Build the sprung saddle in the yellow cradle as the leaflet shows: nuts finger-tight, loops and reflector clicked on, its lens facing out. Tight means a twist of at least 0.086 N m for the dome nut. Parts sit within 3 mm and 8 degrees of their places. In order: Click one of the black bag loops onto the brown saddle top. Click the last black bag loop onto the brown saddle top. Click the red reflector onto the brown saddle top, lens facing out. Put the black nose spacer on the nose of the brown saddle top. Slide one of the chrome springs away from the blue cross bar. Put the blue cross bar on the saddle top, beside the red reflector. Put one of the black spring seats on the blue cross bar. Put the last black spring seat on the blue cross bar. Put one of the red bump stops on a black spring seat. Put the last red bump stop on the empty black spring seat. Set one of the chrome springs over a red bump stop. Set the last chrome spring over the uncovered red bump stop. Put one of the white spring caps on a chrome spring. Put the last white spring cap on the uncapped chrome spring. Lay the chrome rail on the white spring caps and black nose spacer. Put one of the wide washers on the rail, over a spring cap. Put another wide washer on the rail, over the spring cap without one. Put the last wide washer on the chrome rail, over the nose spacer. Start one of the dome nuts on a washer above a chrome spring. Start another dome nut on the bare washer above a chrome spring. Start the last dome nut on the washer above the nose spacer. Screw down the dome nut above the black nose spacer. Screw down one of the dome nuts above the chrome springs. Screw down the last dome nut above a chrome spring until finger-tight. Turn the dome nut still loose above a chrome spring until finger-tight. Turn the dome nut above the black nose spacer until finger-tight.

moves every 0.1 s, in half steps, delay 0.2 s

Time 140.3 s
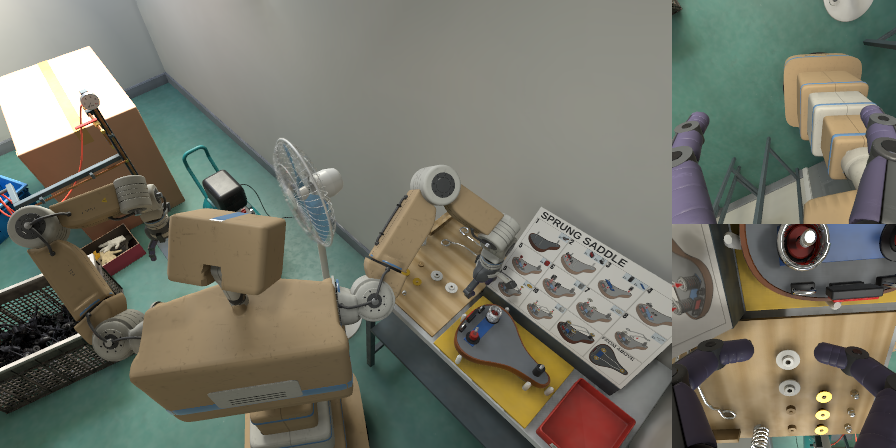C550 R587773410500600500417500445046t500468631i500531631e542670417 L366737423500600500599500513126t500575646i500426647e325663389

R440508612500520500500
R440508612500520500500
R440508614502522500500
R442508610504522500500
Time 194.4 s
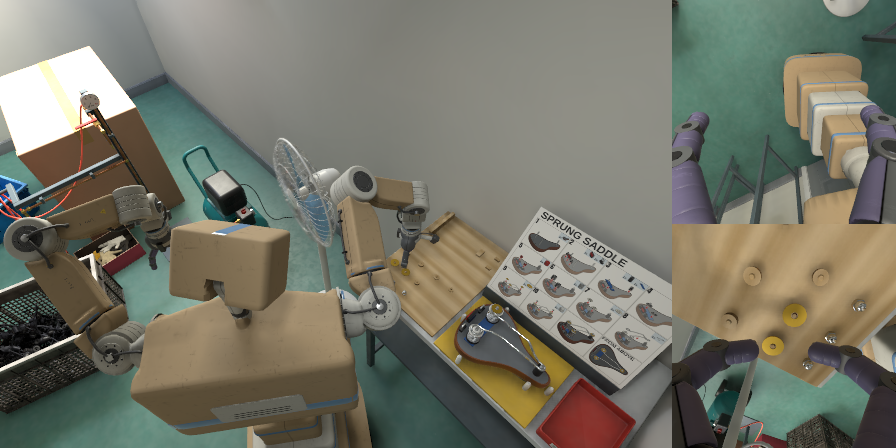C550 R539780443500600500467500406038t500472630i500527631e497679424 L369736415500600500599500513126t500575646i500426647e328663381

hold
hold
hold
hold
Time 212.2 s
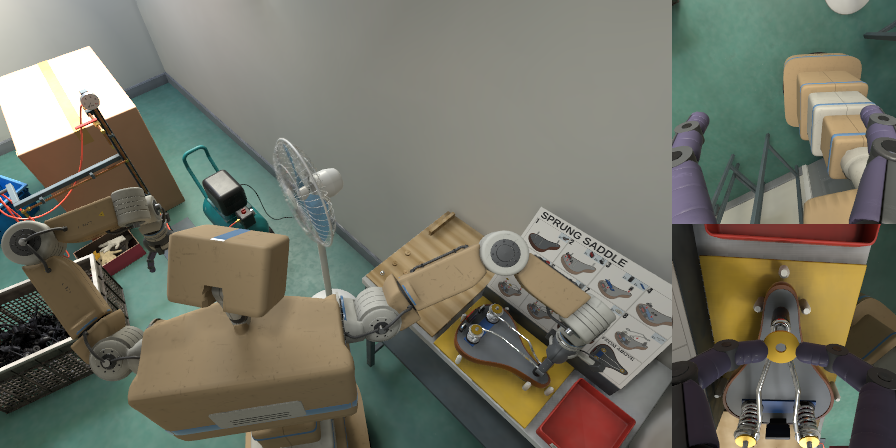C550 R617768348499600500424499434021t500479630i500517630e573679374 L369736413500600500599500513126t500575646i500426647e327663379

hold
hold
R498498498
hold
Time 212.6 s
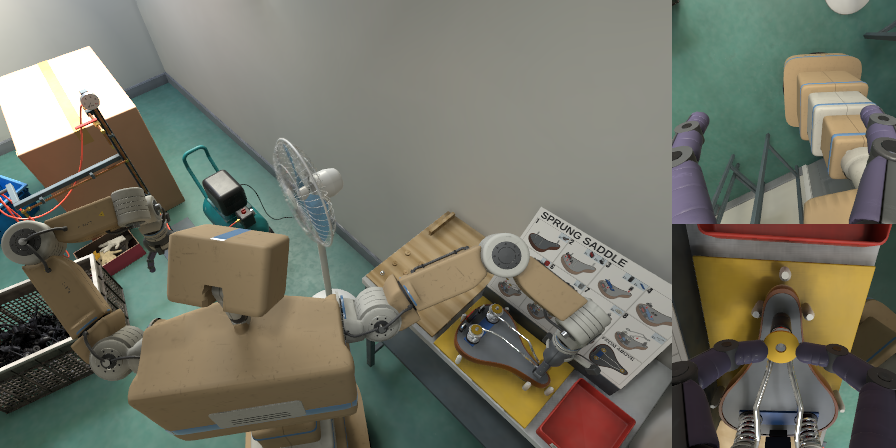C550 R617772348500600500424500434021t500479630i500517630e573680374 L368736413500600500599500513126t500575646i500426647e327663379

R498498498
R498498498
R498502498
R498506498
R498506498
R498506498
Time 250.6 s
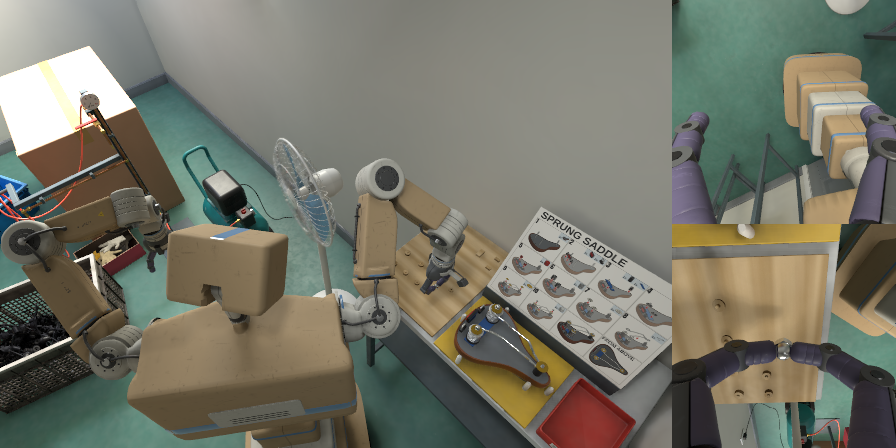C550 R557766404500600500425500434009t500487630i500512630e512663414 L368736413500600500599500513126t500575646i500426647e327663379

R590484418500402498500e590504468
R592484413500400498500e590510462
R590484416500402498500e587514456
R590484416500404498500
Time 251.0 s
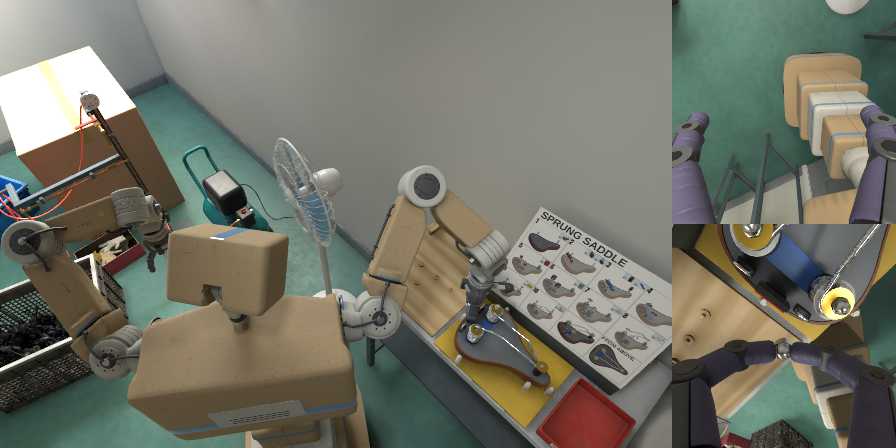C550 R575764388499600500479500402009t500487630i500512630e535663408 L369736413500600500599500513126t500575646i500426647e327663379

R590484416500402498500
R592484413500400498500
R588484418500406498500
R579486424502414498500
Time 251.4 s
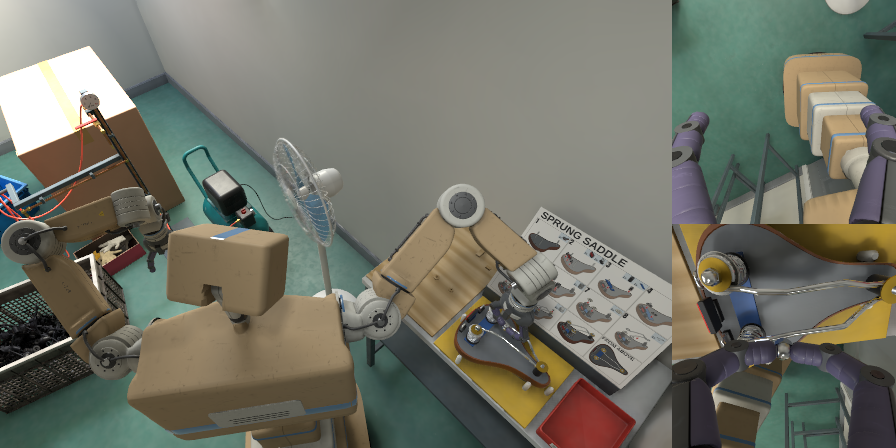C550 R594761370499600500549500413009t500487630i500512630e554666396 L369736413500600500599500513126t500575646i500426647e327663379

R570492435502424498500
R553510448500440498500
R538530463500456498500
R521546481500478498500
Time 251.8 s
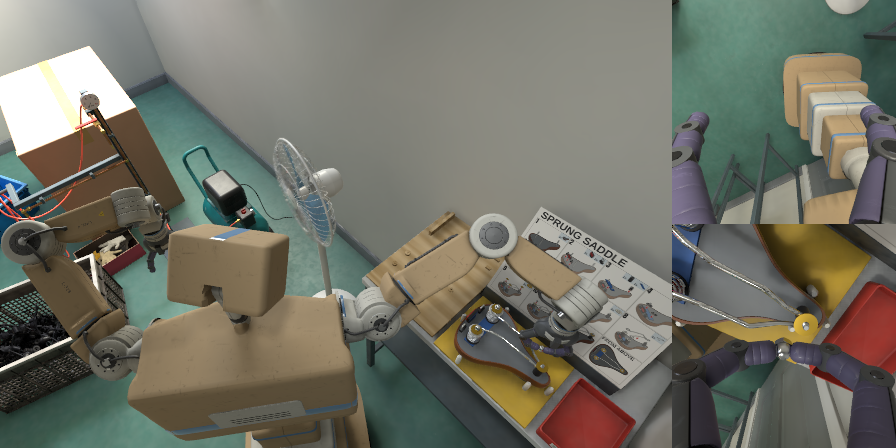C550 R613759353499600500594501465009t500487630i500512630e568673380 L369736413500600500599500513126t500575646i500426647e327663379

R507552491
R500542496
R498526498502500498500
R498510498
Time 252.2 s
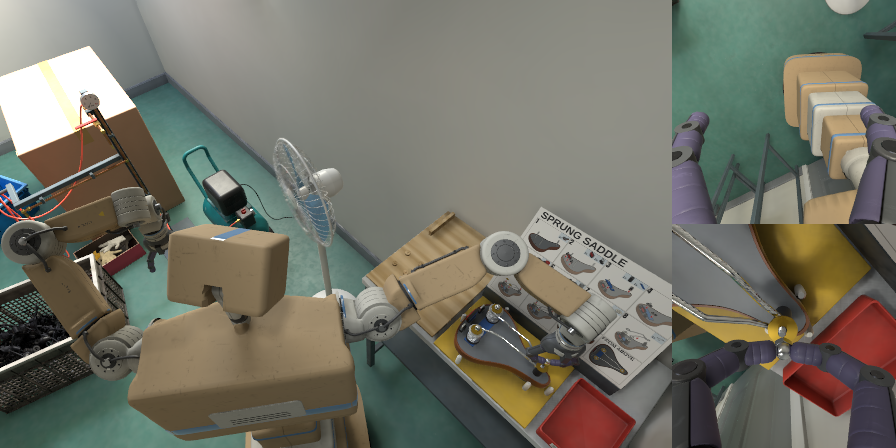C550 R617770349499600500598501479009t500487630i500512630e573681375 L369736413500600500599500513126t500575646i500426647e327663379

hold
hold
hold
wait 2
R498496498
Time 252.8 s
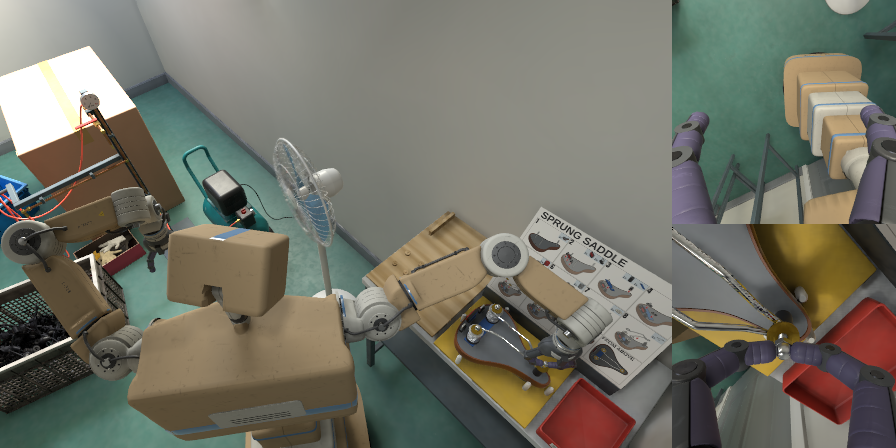C550 R617772349500600500598500479009t500487630i500512630e574683375 L369736413500600500599500513126t500575646i500426647e327663379

R496496498
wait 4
R500498498
R500502498
R498504498
R498504498
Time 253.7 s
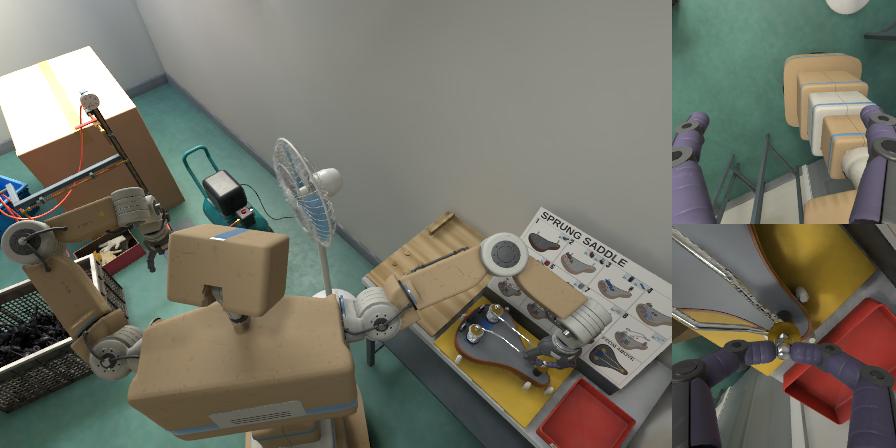C550 R617772349500600500598500479009t500487630i500512630e574683375 L369736413500600500599500513126t500575646i500426647e327663379

R498504496
R498506496
R498506498
hold
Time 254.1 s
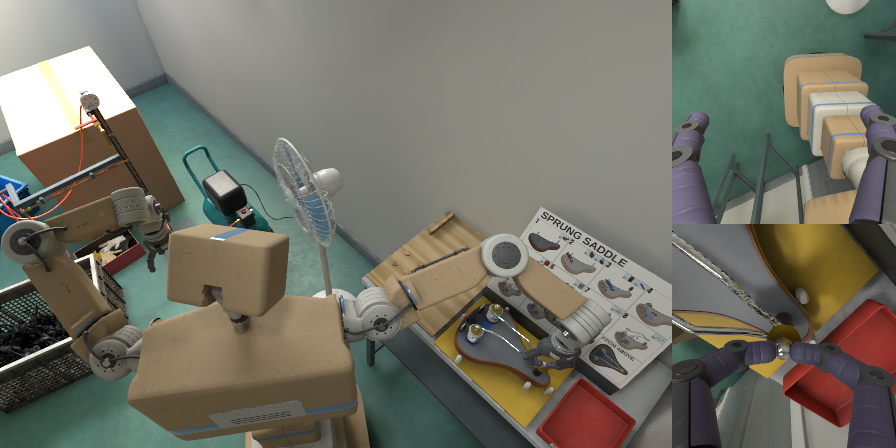C550 R617774349500600500598500479009t500487630i500512630e574684375 L369736413500600500599500513126t500575646i500426647e327663379

hold
R498500500500544500500e498488494
R498498500500590500500
R498498500500610500500
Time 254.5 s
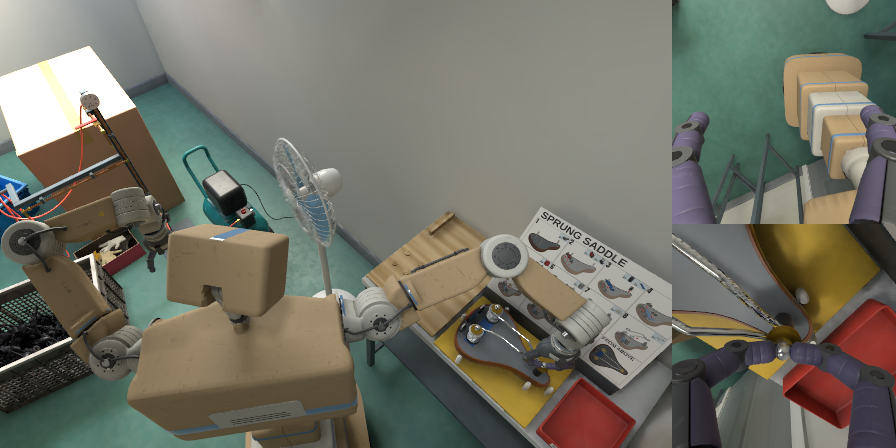C550 R617775349500600500598500479009t500487630i500512630e574684375 L368736413500600500599500513126t500575646i500426647e327663379

R498498500500610500500e498492498
R500498500500610500500e500500500
R500498500500612500500e500504502
R500498500500612498500
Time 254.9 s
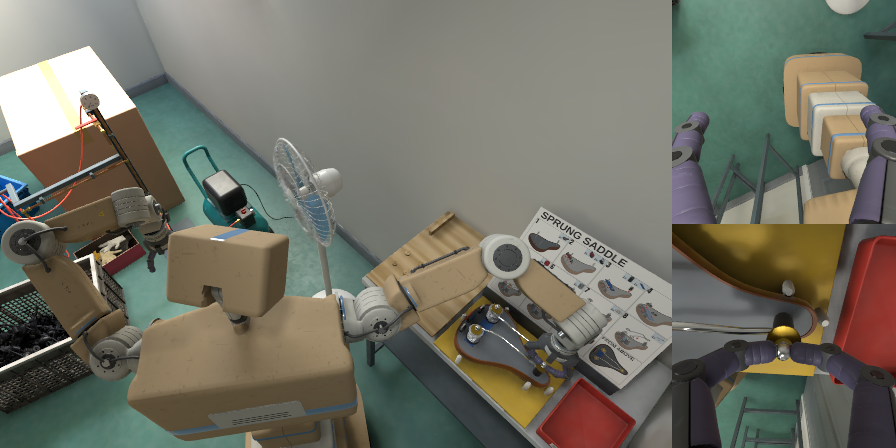C550 R617775349500600500559500420009t500487630i500512630e573681374 L369736413500600500599500513126t500575646i500426647e327663379

R500498500500612498500e500498500
R500498500500610500500e502504502
R500500498500610500500
R500500498500612498500e500500500
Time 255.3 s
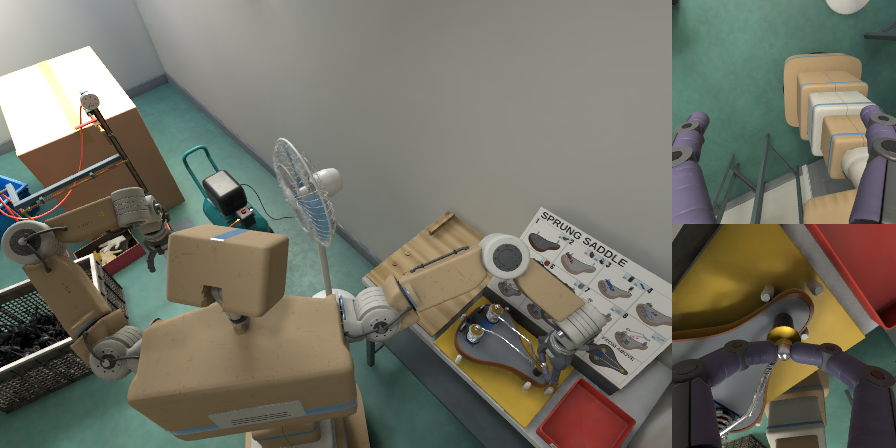C550 R617775349500600500492500400009t500487630i500512630e573680374 L368736413500600500599500513126t500575646i500426647e327663379

R500498498500612498500e502506502
R502498498500610500500
R502500498500610500500e500502500
R502498498500612498500e500506504
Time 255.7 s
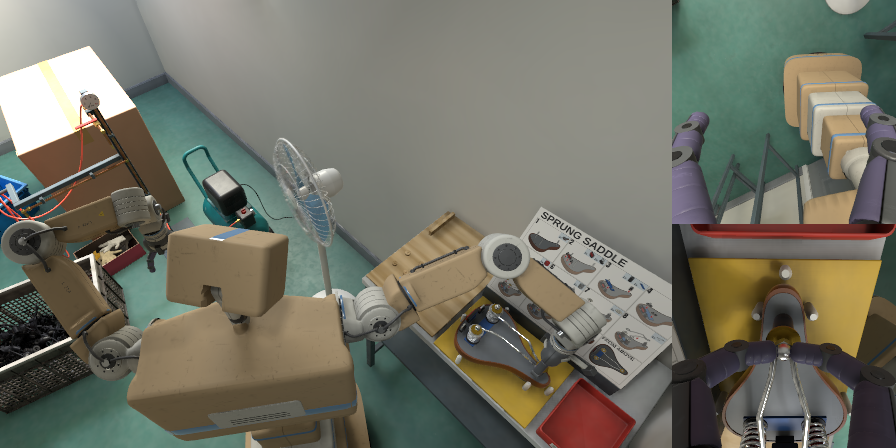C550 R617775349500600500416500446009t500487630i500512630e573681374 L368737413500600500599500513126t500575646i500426647e327663379

R500498498500610500500
R500500498500612500500e502500498
R500500496500610500500e502508504
R500500496500612498500
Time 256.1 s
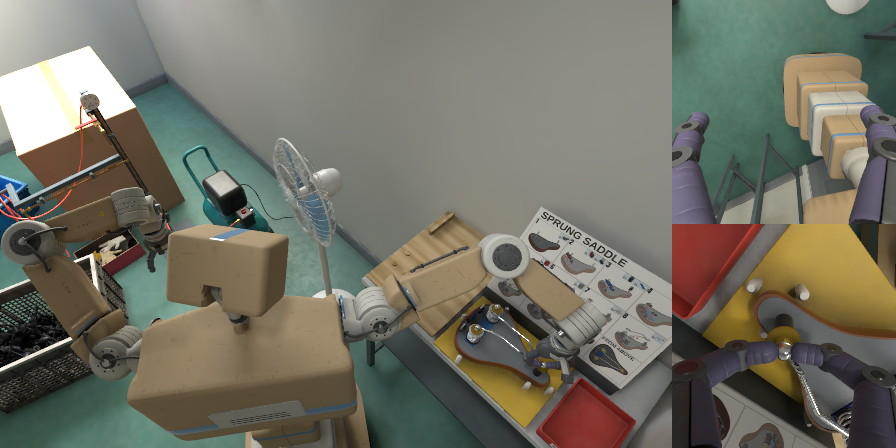C550 R617775349500600500403500525009t500487629i500512630e573680373 L368737413500600500599500513126t500575646i500426647e327663379

R500500496500610498500e500500498
R500498496500610500500e502504500
R500498496500612500500e502502500
R500500496500612500500t500505497e500500500
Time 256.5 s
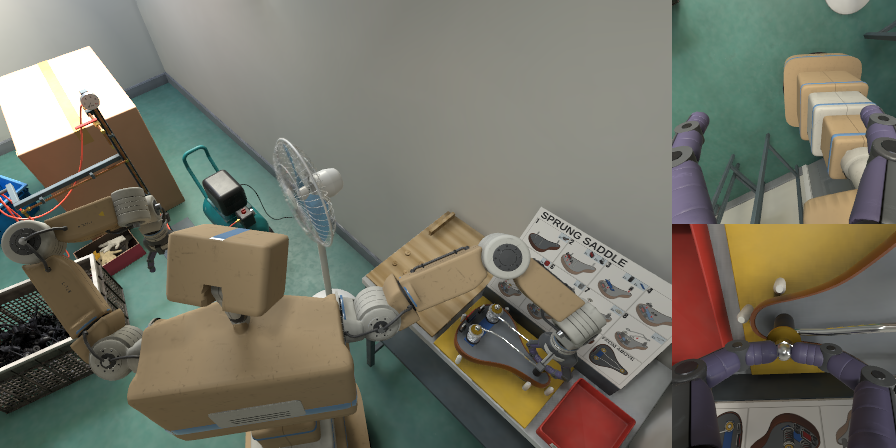C550 R617775349500600500442500582008t500487629i500512630e573680373 L368737413500600500599500513126t500575646i500426647e327663379

R498500496500610500500
R498500498500610500500
R498498498500604500500
R498498498500564500500
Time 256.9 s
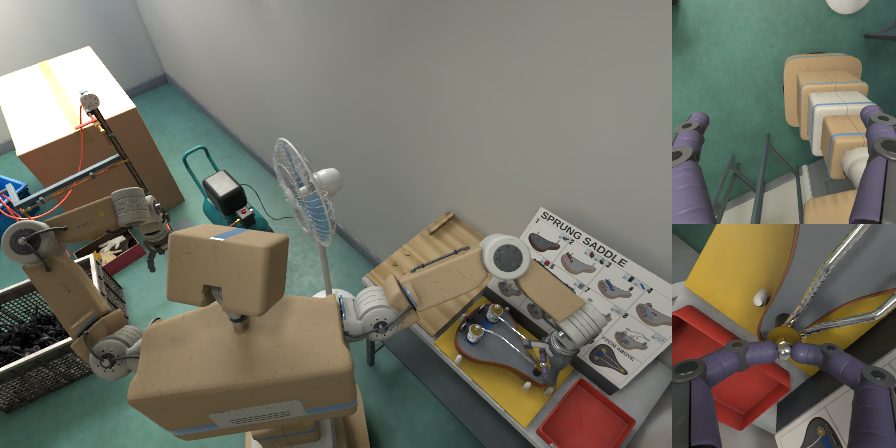C550 R617775349500600500530500596009t500487629i500512630e573680373 L368737413500600500599500513126t500575646i500426647e327663379

R498498498500524500500
hold
hold
Rt500504498i500493497
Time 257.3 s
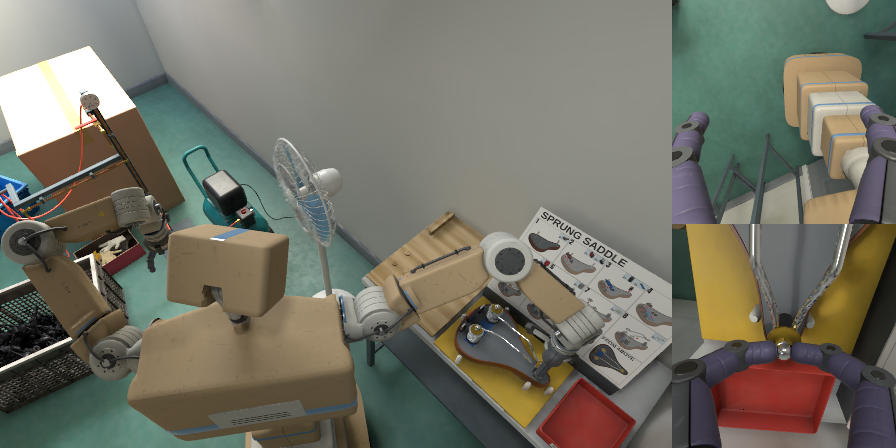C550 R617775349500600500571500570009t500487629i500512630e573677371 L369736413500600500599500513126t500575646i500426647e327663379

Rt500501499i500498499
Rt500499500i500501500
Rt500497500i500503500
Rt500495501i500505500
Rt500494501i500506500
Rt500496500
Rt500499500i500502501
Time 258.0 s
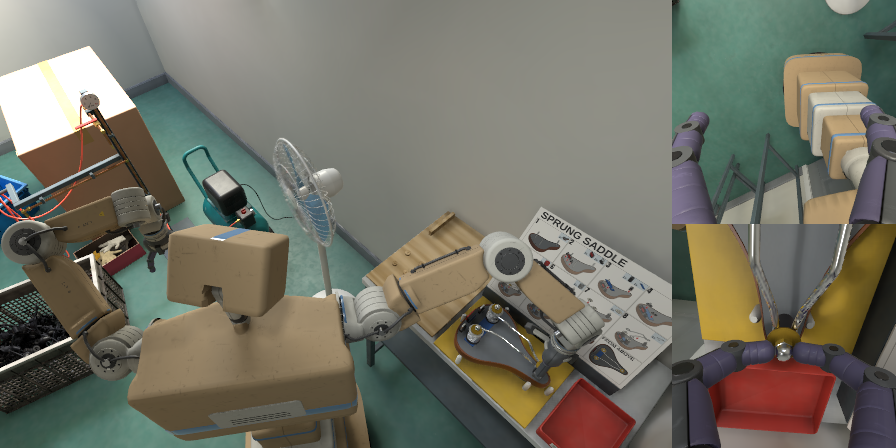C550 R617775349500600500571500570015t500484630i500515630e573677371 L369736413500600500599500513126t500575646i500426647e327663379

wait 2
R500494498
R498482498500494500500
R498470498500480500500
R498474496500448500500e499504512
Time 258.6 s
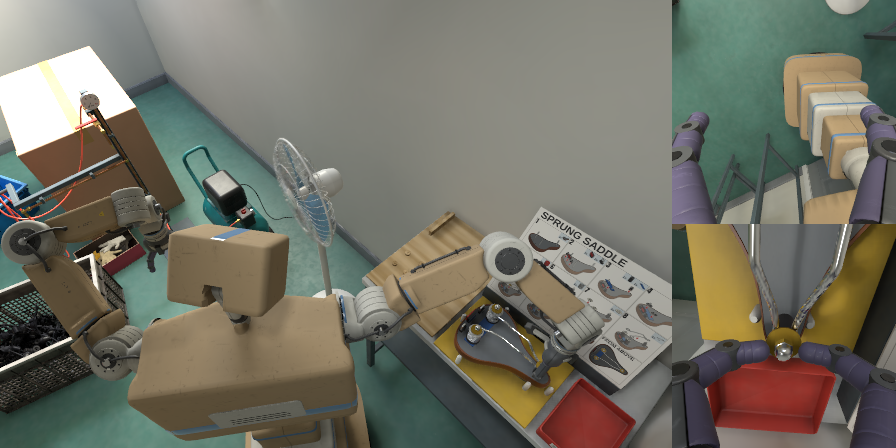C550 R617775349500600500571500570022t500481630i500519631e573677371 L369736413500600500599500513126t500575646i500426647e327663379

R500486496500418500500
R500494498502402500500
R498494498502400500500
R498494496500402500500
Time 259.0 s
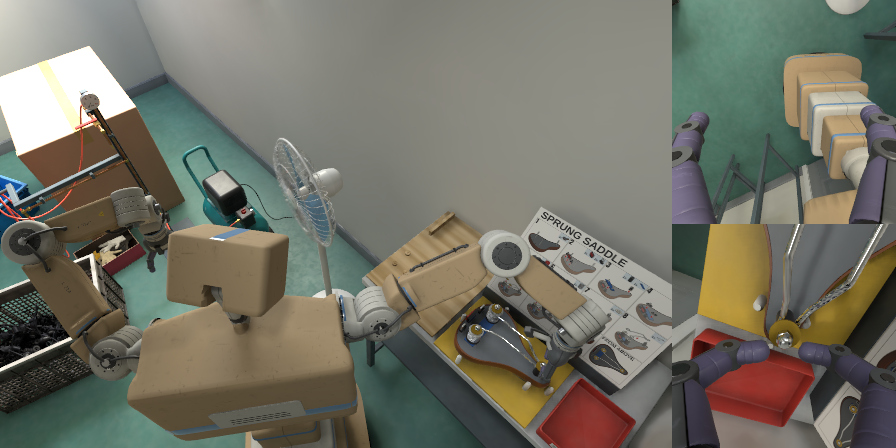C550 R617771349500600499542501591022t500481630i500519631e572677373 L368736413500600500599500513126t500575646i500426647e327663379

R498492498500398500500
R498494498500400502500
R498494498500400500500e502510504
R498494498500400500500
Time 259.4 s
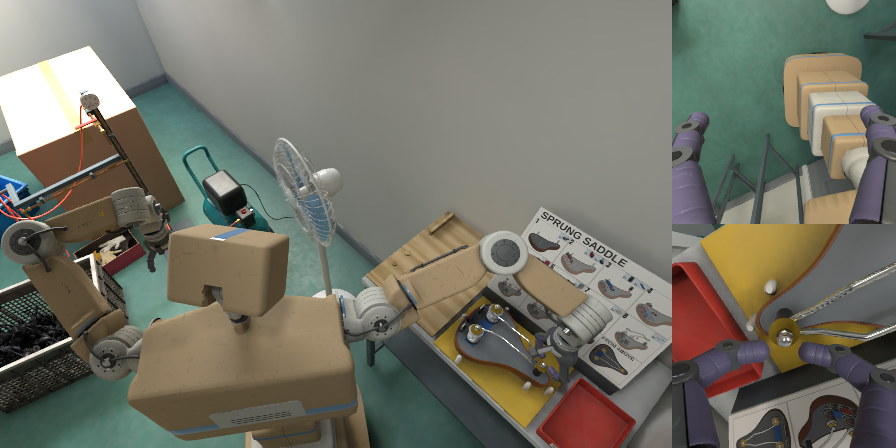C550 R617770349500600500470500595022t500481630i500519631e573681375 L369736413500600500599500513126t500575646i500426647e327663379

R498492498502400500500e500498498
R498494498500398500500e502494494
R498494498500400500500
R498494498500398500500e498496500
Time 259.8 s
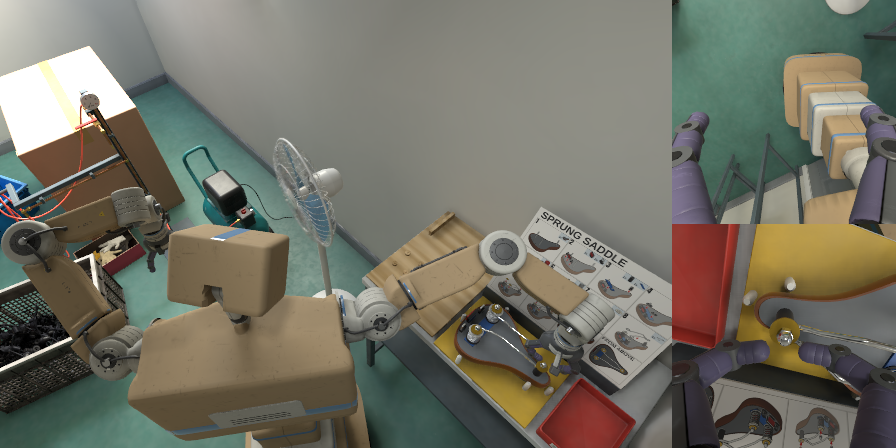C550 R617769349500600500413500550022t500481630i500519631e573682376 L369736413500600500599500513126t500575646i500426647e327663379

R500494498500400500500
R498492498500400500500e500496498
R498494496500400500500e498492498
R498494496500398500500
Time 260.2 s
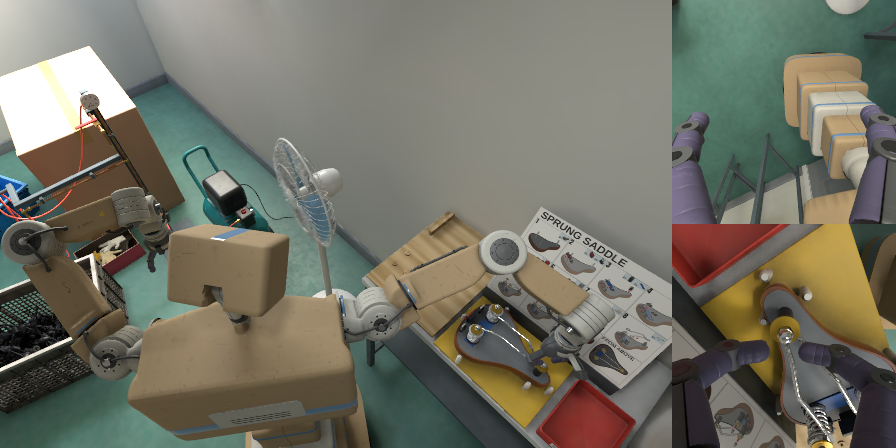C550 R617769350500600500402500478022t500481630i500519631e573682376 L369737413500600500599500513126t500575646i500426647e327663379

R498494496500400500500e500500500
R498492498500400500500
R498492498500398500500e500496498
R498494496500398500500e500496498
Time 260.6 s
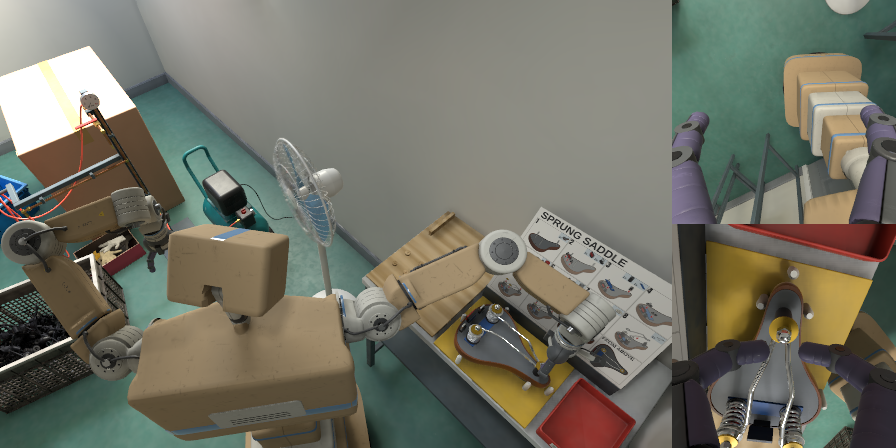C550 R617768349500600500443500418022t500481630i500519631e573681376 L369736413500600500599500513126t500575646i500426647e327663379

R498494498500398500500e500496498
R498494498500400500500e500498498
R498494498500400502500
R500492498500402500500e502498496
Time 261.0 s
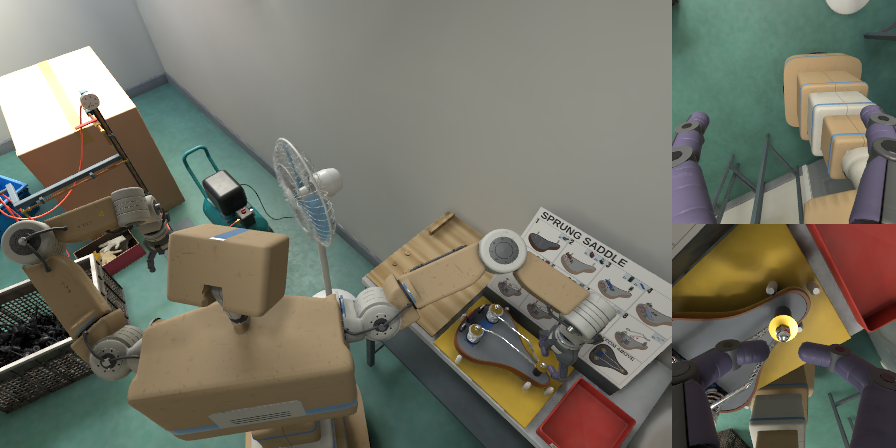C550 R617767349500600500505500400022t500481630i500519631e573681376 L369736413500600500599500513126t500575646i500426647e327663379

R500494498502404500500e500494496
R498494498502414500500e498492496
R498494496500430500500
R498494498500450500500
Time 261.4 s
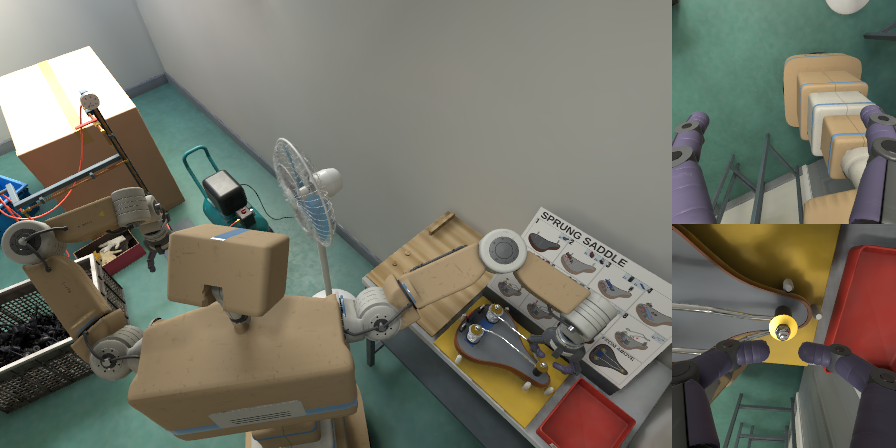C550 R617766349500600500576500435022t500481630i500519631e573680376 L369736413500600500599500513126t500575646i500426647e327663379

R498496498500468500500
R498498498500484500500
hold
hold
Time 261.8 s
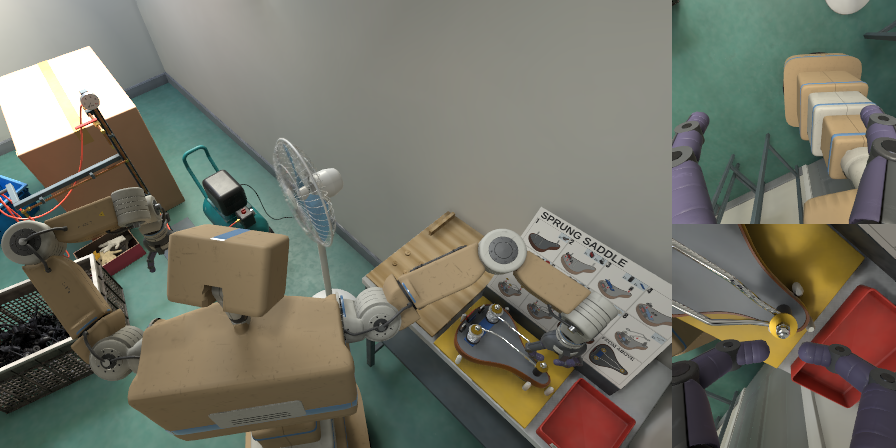C550 R617766349500600500595500470022t500481630i500519631e573681376 L369736413500600500599500513126t500575646i500426647e327663379

hold
Rt500494506i500506506
Rt500479515i500523515
Rt500460517i500542516
Rt500456510i500547509
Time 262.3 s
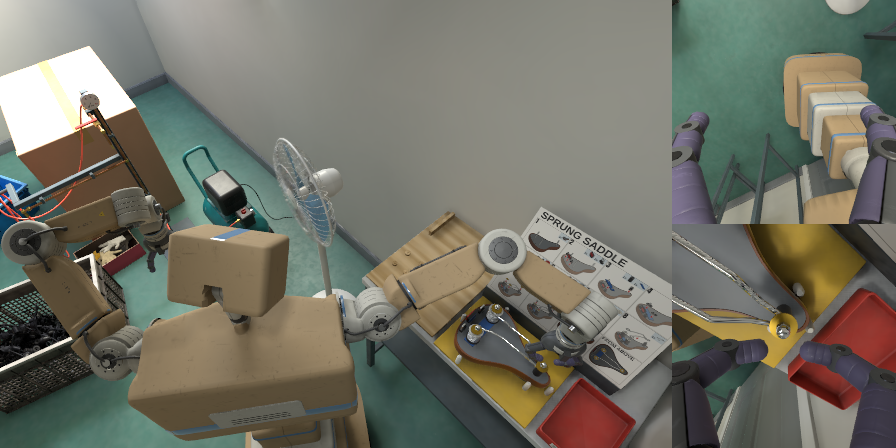C550 R617766349500600500596500472029t500477634i500522635e573681376 L369736413500600500599500513126t500575646i500426647e327663379

Rt500467501
Rt500483497i500516498
hold
hold
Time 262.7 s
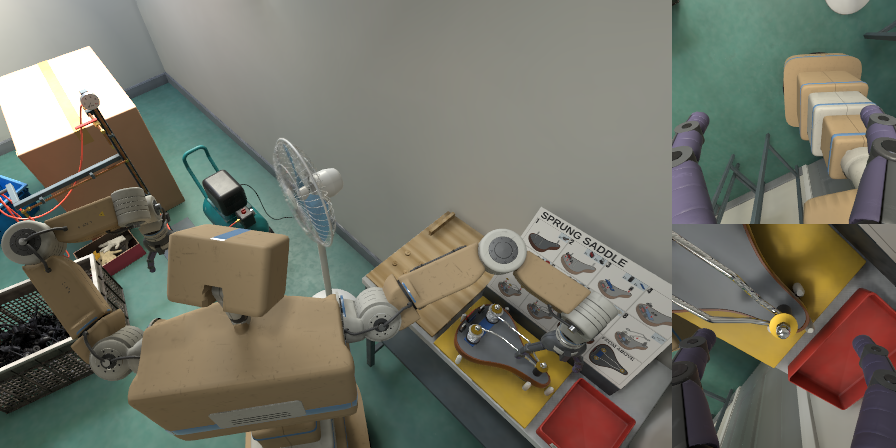C550 R617766349500600500596500472125t500429647i500571648e573681376 L369736413500600500599500513126t500575646i500426647e327663379

Rt500505500i500495499
R498500498t500515500i500489499
R498500498500498500500t500513500i500489499
R500500498t500509500i500489500
